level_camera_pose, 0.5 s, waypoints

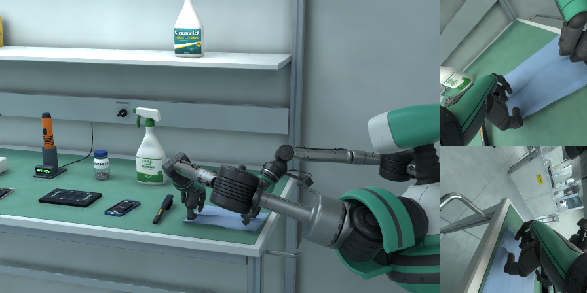R 80 662 1529, -37 91 18, -44 0 -90, 20, tips 17 23 107, 17 72 108, 6 43 74, -10 40 66, -21 39 60. L -73 664 1575, 0 100 4, -30 4 -95, 20, tips 17 -22 107, 17 -72 108, 6 -43 74, -10 -40 66, -21 -39 60. Camera 1493, 0 27 96, 100 0 0
R520666632463591518456500410020t500500500i500500500m500500500r500500500l500500500 L482666644500600504470504405020t500500500i500500500m500500500r500500500l500500500

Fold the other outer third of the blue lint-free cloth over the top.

R526661650462591515456497410020l500500499 L488661662500600501469501405021
